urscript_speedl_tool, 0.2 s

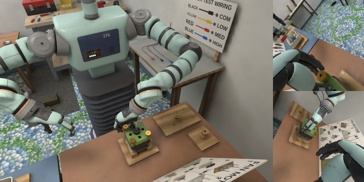R -273 452 324, 0 100 0, 100 0 -8, 65, tips 12 1 104, 20 78 105, 5 79 105. L -68 542 400, 2 100 1, 97 -2 25, 26, tips 13 -20 104, 20 -59 105, 5 -58 105. Base. Camera 664, -3 66 75, 100 5 0

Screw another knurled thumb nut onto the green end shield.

speedl(in_tool([0.000, 0.000, 0.000, 0.00, 0.00, 0.00]), a=5) # right
rq_move(50) # right
set_thumb([0.000, 0.000, 0.000]) # right
set_index([0.000, 0.000, 0.000]) # right
set_middle([0.000, 0.000, 0.000]) # right
speedl(in_tool([-0.001, 0.002, 0.002, -0.01, 0.00, -2.01]), a=5) # left
rq_move(168) # left
set_thumb([0.000, 0.000, 0.000]) # left
set_index([0.000, 0.005, 0.000]) # left
set_middle([0.005, -0.001, 0.001]) # left
set_base([0.000, 0.000, 0.00])
